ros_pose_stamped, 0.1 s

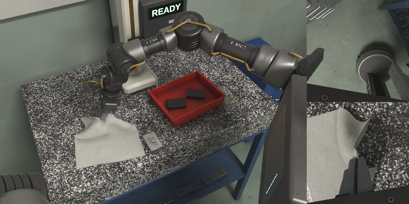R 706 -172 93, 27 16 -95, 53 -85 0, 2. L 564 386 267, 0 0 -100, 0 -100 0, 110. Camera 273 468 940, 23 -65 -72, -95 -32 -1
right_pose: {position: {x: 0.7060, y: -0.1718, z: 0.0931}, orientation: {x: -0.949, y: -0.272, z: -0.152, w: 0.043}}
right_gripper: {position: 0.0023}
left_pose: {position: {x: 0.5645, y: 0.3864, z: 0.2669}, orientation: {x: 1.000, y: 0.000, z: 0.001, w: 0.000}}
left_gripper: {position: 0.1100}

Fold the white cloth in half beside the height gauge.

right_pose: {position: {x: 0.7060, y: -0.1718, z: 0.0930}, orientation: {x: -0.949, y: -0.272, z: -0.152, w: 0.043}}
right_gripper: {position: 0.0001}
left_pose: {position: {x: 0.5646, y: 0.3864, z: 0.2669}, orientation: {x: 1.000, y: 0.000, z: 0.001, w: 0.000}}
